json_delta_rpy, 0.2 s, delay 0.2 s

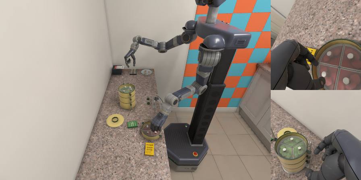R 564 -120 320, -20 42 -88, 90 44 0, 22, tips 15 21 124, 15 72 125, 7 43 74, -10 40 66, -21 39 60. L 379 362 72, 0 0 -100, -74 -67 0, 16, tips 15 -25 124, 15 -68 125, 7 -44 74, -10 -40 66, -21 -39 60. Base. Camera 474 1012 872, 4 -81 -58, -100 -3 -3

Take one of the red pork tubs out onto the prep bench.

{"left": {"position": {"x": -1.6, "y": -0.2, "z": -11.0}, "grip": 0.12, "thumb": {"thumb_x": 0.0, "thumb_y": 0.2, "thumb_z": -0.1}, "index": {"index_x": 0.2, "index_y": 0.9, "index_z": -0.2}, "middle": {"middle_x": -0.9, "middle_y": -0.5, "middle_z": 0.8}, "ring": {"ring_x": 0.1, "ring_y": 0.2, "ring_z": -0.9}}}
